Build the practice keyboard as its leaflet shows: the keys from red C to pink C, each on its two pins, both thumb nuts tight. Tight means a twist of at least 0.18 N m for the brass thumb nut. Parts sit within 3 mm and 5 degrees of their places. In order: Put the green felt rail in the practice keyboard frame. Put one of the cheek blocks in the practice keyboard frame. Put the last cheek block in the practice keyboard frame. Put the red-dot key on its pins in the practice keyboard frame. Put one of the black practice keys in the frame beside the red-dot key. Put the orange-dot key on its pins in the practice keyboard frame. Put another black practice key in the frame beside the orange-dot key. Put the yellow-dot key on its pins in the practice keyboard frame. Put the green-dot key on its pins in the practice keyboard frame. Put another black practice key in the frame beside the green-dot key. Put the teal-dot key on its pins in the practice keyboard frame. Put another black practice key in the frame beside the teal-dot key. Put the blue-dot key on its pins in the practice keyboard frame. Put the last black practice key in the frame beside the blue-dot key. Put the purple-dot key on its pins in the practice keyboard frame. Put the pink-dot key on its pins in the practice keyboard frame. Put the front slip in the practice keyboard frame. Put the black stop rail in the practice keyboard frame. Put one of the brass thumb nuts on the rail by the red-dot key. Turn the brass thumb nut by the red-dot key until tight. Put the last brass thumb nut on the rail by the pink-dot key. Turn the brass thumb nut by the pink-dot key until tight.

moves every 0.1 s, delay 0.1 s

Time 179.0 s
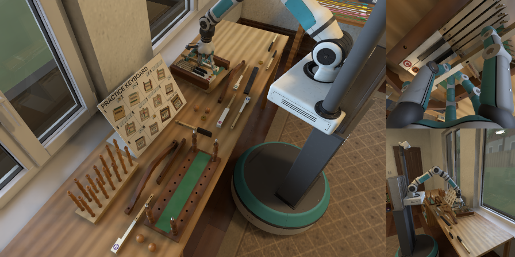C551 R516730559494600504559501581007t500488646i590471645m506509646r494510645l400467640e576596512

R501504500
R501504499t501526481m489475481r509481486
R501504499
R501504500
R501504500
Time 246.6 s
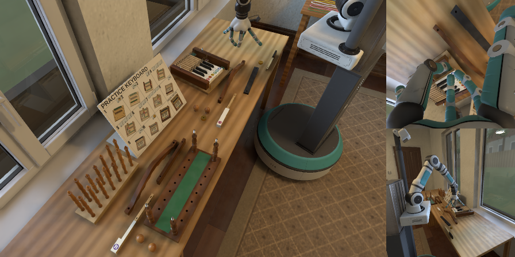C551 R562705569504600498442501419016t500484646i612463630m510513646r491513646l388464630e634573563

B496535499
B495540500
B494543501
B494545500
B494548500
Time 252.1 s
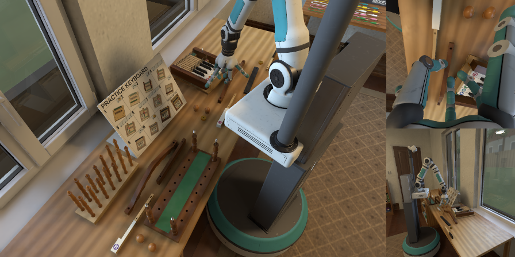C551 R545719515497600498480501598030t500477646i612463630m514519646r486519646l388464630e573568473

R544509542500550499500
R546509543500549499500
R547510545500549498500
R548510546500549498500
R549511547500548499500
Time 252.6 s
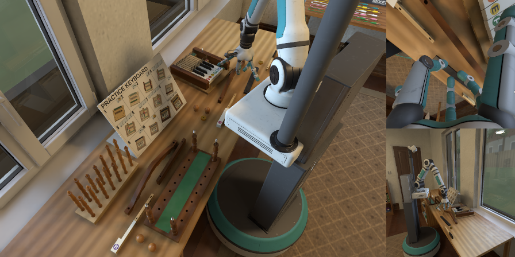C551 R570723538498600500567501574031t500477646i612463630m514519646r486519646l388464630e583576487

R550511547500546499500
R550511547500545499500
R550511547500542499500
R550511547500538499500
R549510546501534499500
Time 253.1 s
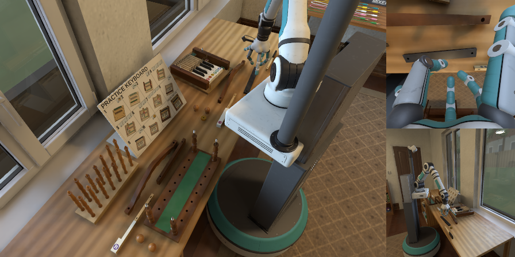C551 R593728560499600500600501507031t500477646i612463630m514519646r486519646l388464630e594586499

R547509544501530499500
R542508540500523500500
R537508535500517500500
R528506527501511499500
R520505519501507499500
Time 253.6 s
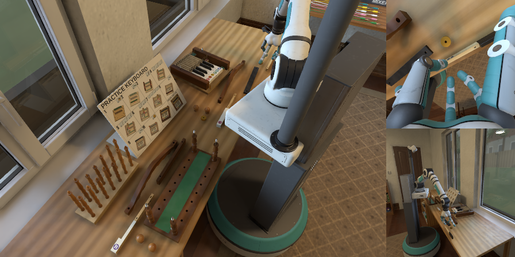C551 R619733584499600500590500456031t500477646i612463630m514519646r486519646l388464630e607606510

R511503510
hold
hold
hold
hold
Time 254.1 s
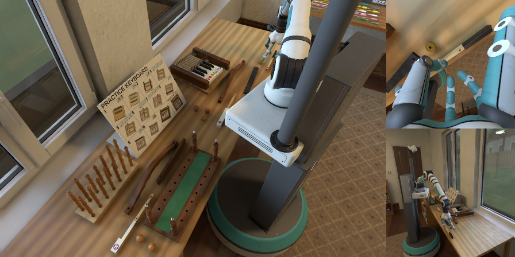C551 R622733587500600500588500452031t500477646i612463630m514519646r486519646l388464630e608608511

hold
R501502501
R501503501
hold
R501501501
hold
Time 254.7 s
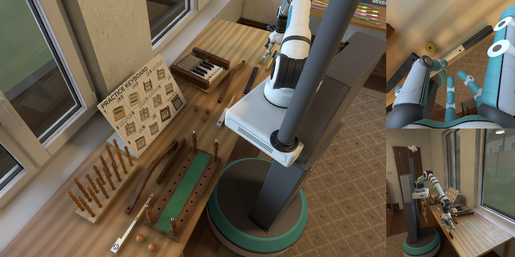C551 R622734587500600500588500453031t500477646i612463630m514519646r486519646l388464630e608608511

hold
R500510502500499500500
R499519504500498500500
R499525504500498501500
R500525503500498501500
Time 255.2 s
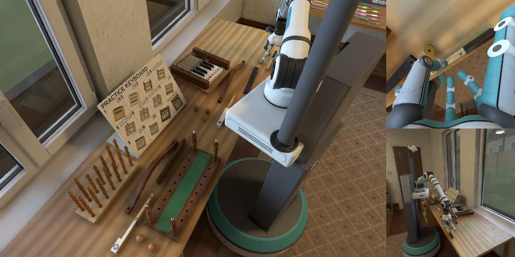C551 R621740589500600500589500455031t500477646i612463630m514519646r486519646l388464630e608613513

R501524501500499500500
R501520500t500501500i501500499m499499500r501499500l499500499
R501515500t500505500m497496500r502496500
R501510501
R501506501t500505500m497496500r503496500
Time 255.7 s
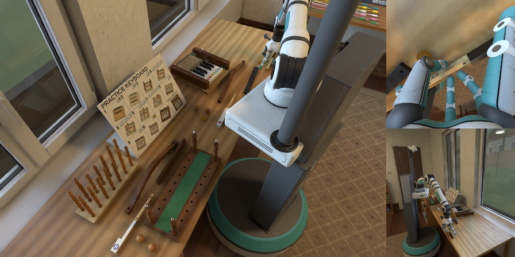C551 R621749589500600500589500455024t500480646i611464631m512516647r488517647l389464631e608620515

Rt500505500m497496500r503496500
R501502500t500505500m497496500r503496500
Rt500505500m497496500r503496500
Rt500505500m497496500r503496500
Rt500505500m497496500r503496500
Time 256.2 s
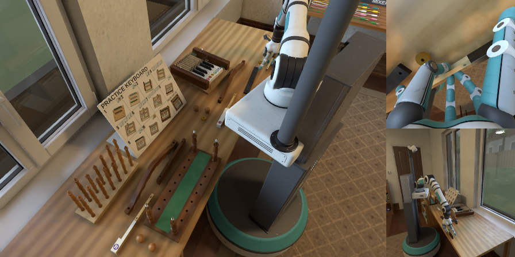C551 R621749589500600500589500455012t500487647i611464631m508512647r492512647l389464631e608620516

Rt500499500m500499500
Rt500510493i501500499m494491494r506492494l499500499
Rt500521486i498501502m489484487r511485488l502500501
R502500501t500528479i495502504m485479482r514480482l505501504
R502491501i493502505r513481484l506502505
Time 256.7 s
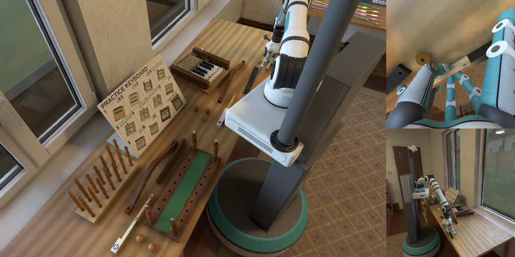C551 R621749589500600500589500455006t500489646i608465633m507510646r494510646l394465635e608620516

R500481500500499500500i493502505r512480484l504502503
R494470500500495500500t500525481i494502504l503501502
R485463499500488500500i494502504
R471465499500474500500i493502504m487479483
R459473499499461500500i493502504l498499499
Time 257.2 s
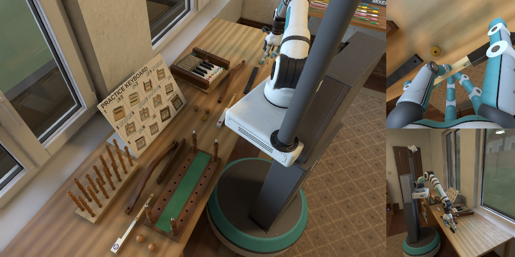C551 R614733588500600501597500475006t500489646i598468640m506510646r494510646l403468642e604607511

R455483499499455500500i493502504
R457490499499454501500i493502504
R461495499500453501500
R464497499500453501500
R466497500500453501500
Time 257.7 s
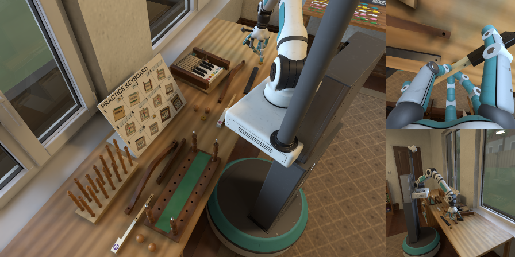C551 R593727587500600500587500550006t500489646i590471645m506510646r494510646l400467640e594601510

R468498499500453500500
R469498499500453500500
R469497499500453501500
R470497499499453501500
R470498499500453500500m488479483r511479484
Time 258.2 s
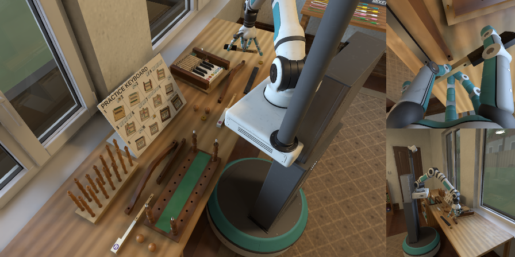C551 R573725587500600500507500600006t500489646i589471645m506510646r494510646l400467640e584600508

R470498500500453500500
R470497499500453501500
R470497499500453501500
R470497499500453500500
R469497498500453500500
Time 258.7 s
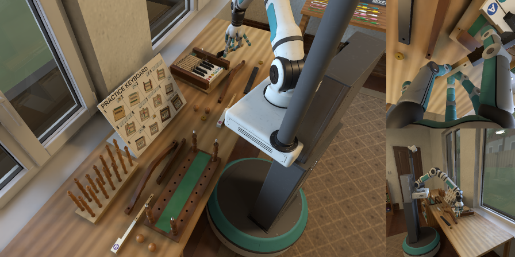C551 R558723587500600500434500575006t500489646i589471645m506509646r494509646l400467640e577600508

R469497498500453500500
R468497499500453501500
R466497499500453501500
R464496499500453500500
R461496499500453500500m489478483r510479484
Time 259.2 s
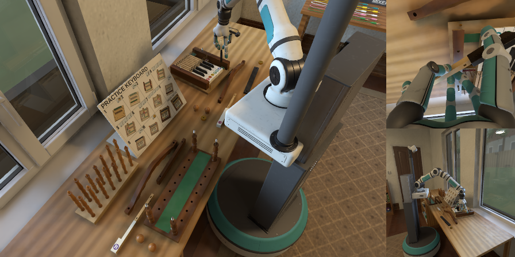C551 R538721586500600500401500488006t500489646i589471645m506509646r494509646l400467640e567602506

R457498498500453501500
R455500497500455501500
R456506497500462500500
R461512498501471500500
R475517499500483501500
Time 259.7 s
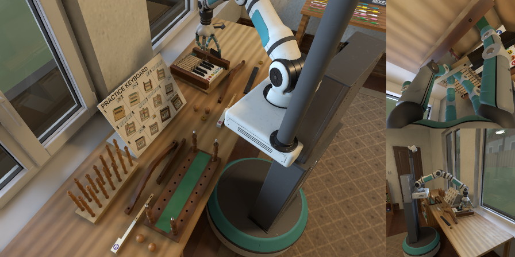C551 R516722585501600500432500426006t500489646i589471645m506509646r494509646l400467640e558607506

R489517500500494501500
R498512500
hold
R502501500
Rr509478484
hold
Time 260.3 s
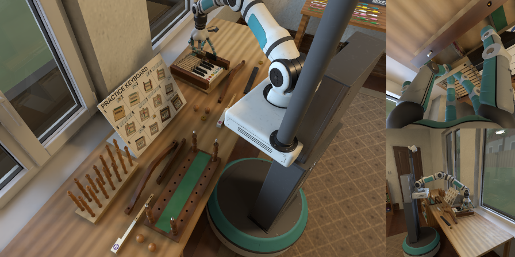C551 R511727585500600500440500420006t500489646i589471645m506509646r494509646l400467640e553613507

hold
R502500499500499500500
hold
Rt501525481m490477483
hold
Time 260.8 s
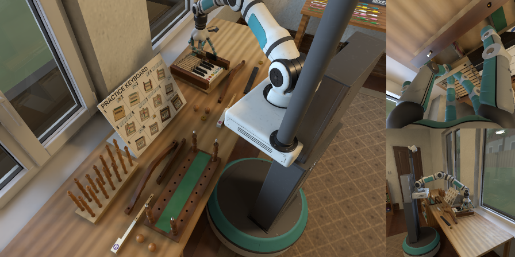C551 R511727585500600500441500420006t500489646i589471645m506509646r494509646l400467640e554613507

hold
R500503497500500499500
R499505496
R499505497499499499500
hold
